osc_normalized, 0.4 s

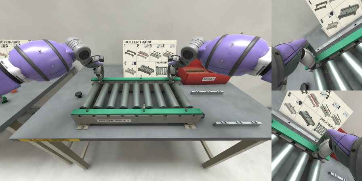R 685 -209 910, 0 0 -100, 100 1 0, 10, tips 15 30 124, 15 66 125, 6 45 63, -10 43 56. L 682 210 909, 0 0 -100, -100 -1 0, 10, tips 15 -29 124, 15 -64 125, 6 -44 63, -10 -42 56. Base. Head 0 39. Camera 203 0 1202, 78 0 -63, 0 -100 0

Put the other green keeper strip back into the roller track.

[-0.005, 0.000, -0.041, 0.000, 0.000, 0.000, 1.00, 0.000, 0.000, 0.000, 0.000, 0.000, 0.000, 0.000, 0.000, 0.000, 0.000, 0.000, 0.000, 0.001, 0.000, -0.041, 0.000, 0.000, 0.000, 1.00, 0.000, 0.000, 0.000, 0.000, 0.000, 0.000, 0.000, 0.000, 0.000, 0.000, 0.000, 0.000, 0.000, 0.000, 0.000, 0.000, 0.000]
